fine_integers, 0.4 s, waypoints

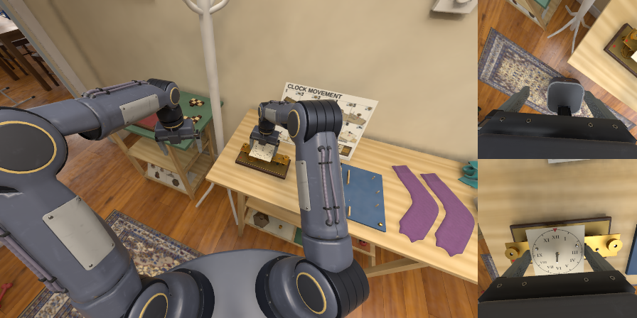R 602 -186 90, 0 0 -100, -49 -87 0, 103. L 496 142 250, 0 0 -100, 0 -100 0, 110. Base. Camera 51 -9 736, 62 -7 -78, -11 -99 0
60163,-18565,8988,-30387,7914,84,10319,49618,14229,24953,-31408,-1,34,11000,0,0,0

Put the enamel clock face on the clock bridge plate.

60123,-18540,8986,-30376,8036,-1,11000,49573,14212,24982,-31416,1,9,11000,-7,4,-1
